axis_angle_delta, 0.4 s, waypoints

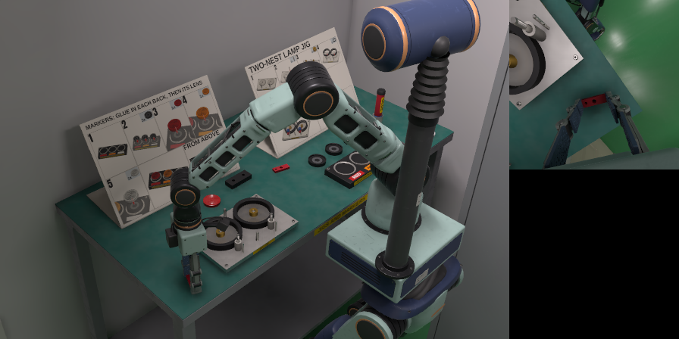R 285 442 902, 0 0 -100, -93 37 0, 51. Base. Camera -610 1094 2055, 58 -56 -60, -69 -72 1

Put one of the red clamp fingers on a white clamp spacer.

position: 0.0 -2.4 4.3; rotation: 0.00 0.00 -1.00 25.5; gripper: 4.0
base: 0.0 0.0 0.0
